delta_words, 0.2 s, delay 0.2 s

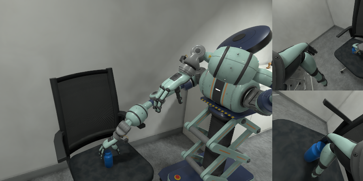R -171 836 854, 1 100 0, -98 1 -18, 95, tips 5 -12 121, 25 97 127, 1 100 129, -11 83 125. L 128 339 622, 0 100 0, 91 0 40, 96, tips 15 12 123, 21 -106 124, 4 -106 125, -13 -107 122. Camera 1388, 0 41 91, 100 0 0

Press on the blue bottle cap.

R right 0 close 7t501508502i497502499m503500496r499518497 L right 0
